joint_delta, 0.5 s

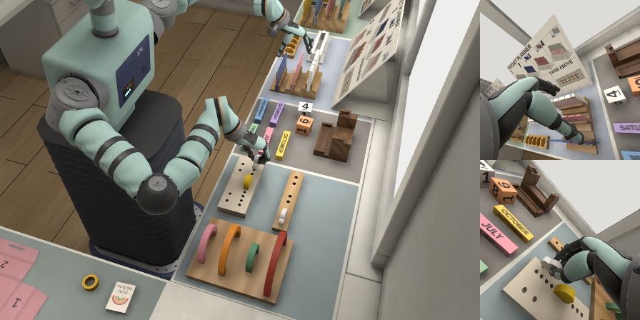R joints 75 43 -69 118 72 -105 120, 479 -42 75, 1 4 -100, 100 6 1, 7, tips 15 32 104, 20 52 104, 4 51 102. L joints 76 86 -56 123 99 -109 122, 489 320 197, 0 0 -100, -85 -52 0, 81, tips 13 10 103, 18 -89 104, 3 -90 105. Torso joints 230. Base. Camera 710 -839 1016, -22 62 -75, 95 32 -1

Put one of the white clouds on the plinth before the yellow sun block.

R485511480583508454572493t500513495i499493498m500494497 L500499500499499500500500 B500500500
